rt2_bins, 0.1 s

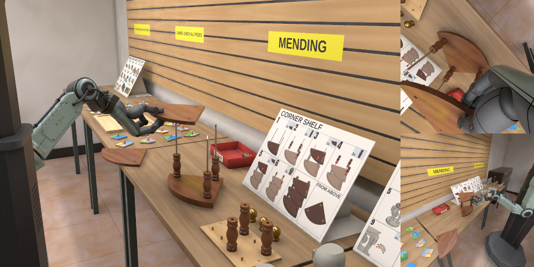R 374 -420 268, 37 -92 9, 6 -7 -100, 5, tips 19 42 148, 30 66 149, 8 66 149, -13 51 67. Base. Camera -854 -305 576, 94 -19 -29, -20 -98 0

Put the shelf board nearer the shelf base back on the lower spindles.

0 120 119 126 127 128 126 255 128 128 128 128 128 128 128 128 128 128 128 128 128 128 128
